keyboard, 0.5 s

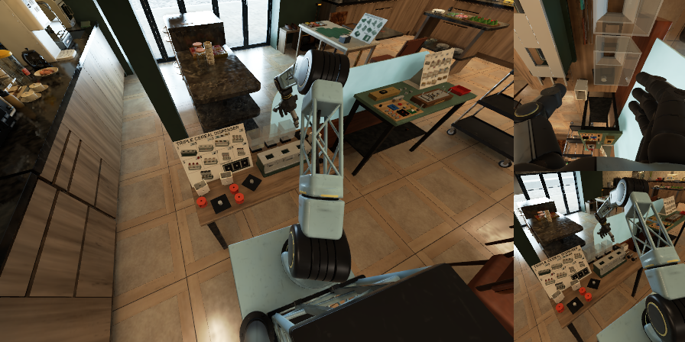R 228 712 967, 31 94 13, -39 0 92, 120, tips 0 -72 176, 30 71 178, 0 71 178, -30 71 179. Base. Camera 938, 0 80 60, 100 0 0

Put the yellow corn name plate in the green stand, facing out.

> a9 f31 w27 i2 l4 z2
